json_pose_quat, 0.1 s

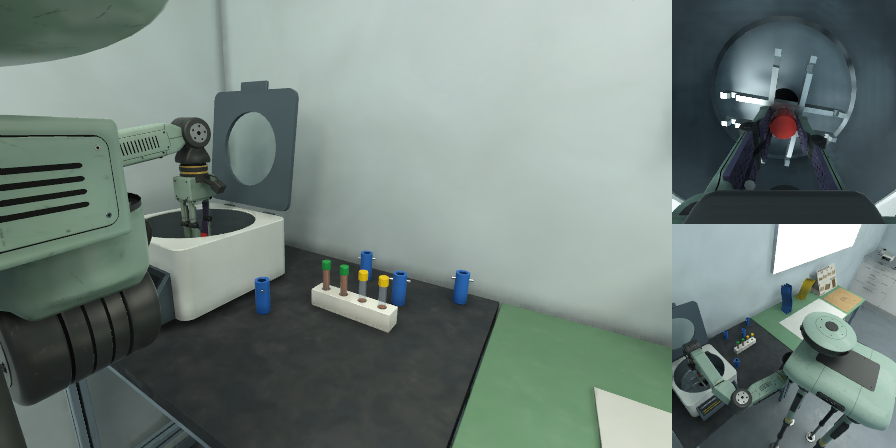R 671 291 125, 0 0 -100, 100 -1 0, 32. Base. Camera 68 -323 385, 89 36 -27, 38 -92 2
{"arm": {"position": [0.671, 0.291, 0.125], "rotation": [0.001, 0.709, 0.705, 0.002], "gripper": 0.032}, "base": [0.000, 0.000, 0.000]}

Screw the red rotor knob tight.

{"arm": {"position": [0.669, 0.290, 0.126], "gripper": 0.055}}
